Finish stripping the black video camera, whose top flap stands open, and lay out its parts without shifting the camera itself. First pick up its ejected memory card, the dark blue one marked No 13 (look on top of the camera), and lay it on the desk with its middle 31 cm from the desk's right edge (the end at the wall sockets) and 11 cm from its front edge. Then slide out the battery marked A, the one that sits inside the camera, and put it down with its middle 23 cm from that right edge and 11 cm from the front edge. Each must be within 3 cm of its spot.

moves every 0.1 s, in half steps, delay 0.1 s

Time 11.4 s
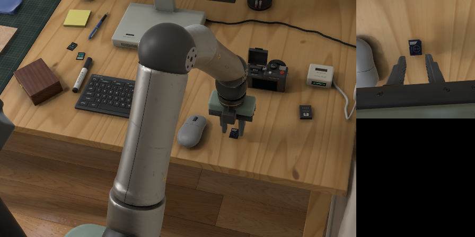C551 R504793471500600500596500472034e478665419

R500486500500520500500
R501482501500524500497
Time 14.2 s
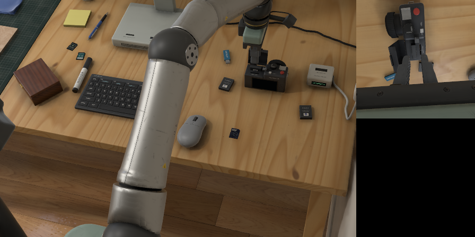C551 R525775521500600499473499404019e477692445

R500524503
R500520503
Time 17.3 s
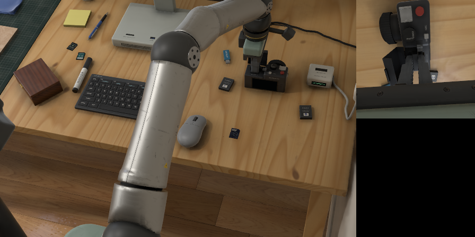C551 R525785521500600499473500404008e478696447

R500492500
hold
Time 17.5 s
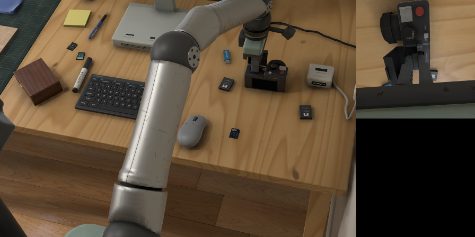C551 R525784521501600499473500404009e478696447

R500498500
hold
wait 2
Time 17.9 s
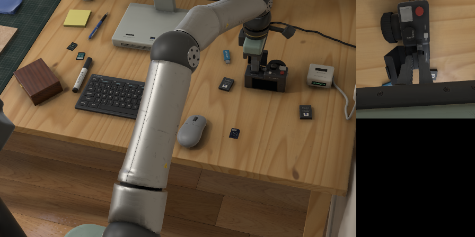C551 R525784521501600499473500404009e478695447

hold
R500500500500500500505
hold
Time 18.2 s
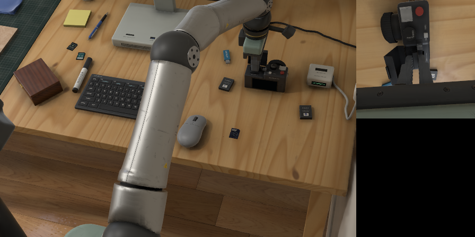C551 R525784521501600499473500404008e478695447

R500500500500500500515
R500500500500500500508
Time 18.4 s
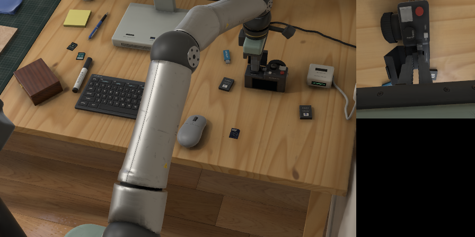C551 R525784521501600499473499404022e478695447

hold
hold
hold
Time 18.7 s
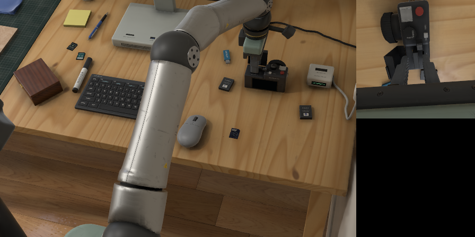C551 R525784521501600499473500404023e478695447

hold
hold
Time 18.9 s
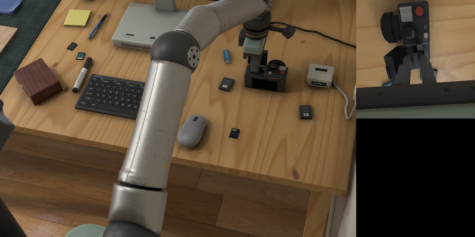C551 R525784521501600499473500404016e478695447

hold
R500502500
R500504500
R500506500
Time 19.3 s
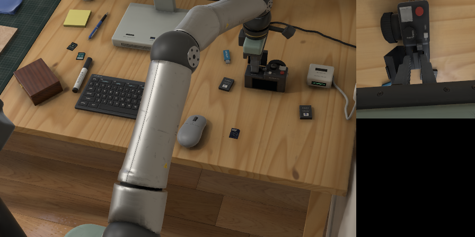C551 R525784521501600499473500404016e478696447

R500508500
R500508500
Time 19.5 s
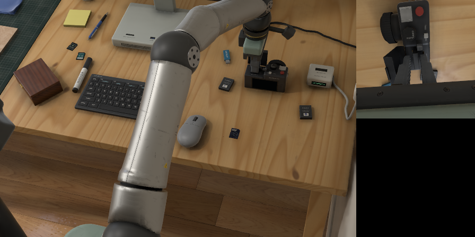C551 R525784521501600499473499404016e478696447

hold
hold
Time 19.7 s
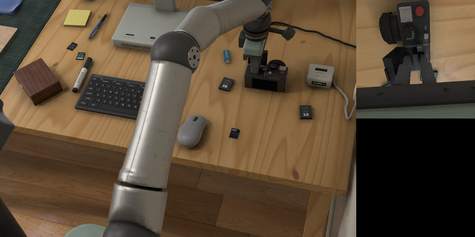C551 R525785521501600499473499404016e478696447

R500500500500500500484
hold
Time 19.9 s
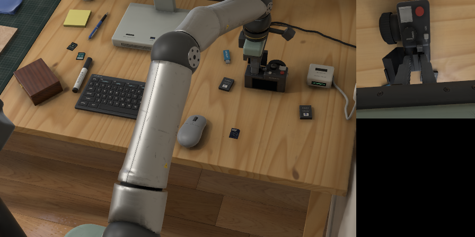C551 R525785521501600499473500404016e478696447

hold
hold
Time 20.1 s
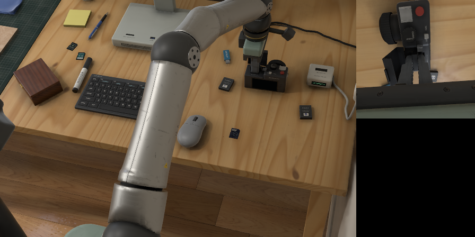C551 R525785521500600499473499404008e478696447

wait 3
R500498500
R500494500
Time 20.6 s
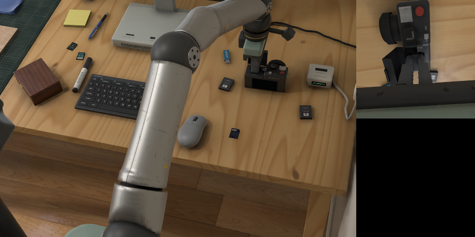C551 R525785521500600499473499404008e478696447

R500490500
R500490500
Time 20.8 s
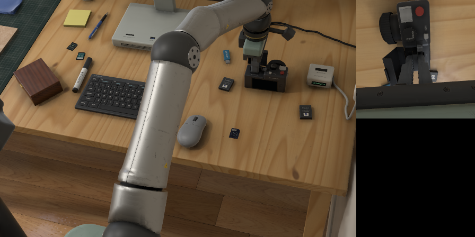C551 R525784521500600499473499404008e478696447

R500492500
R500494500
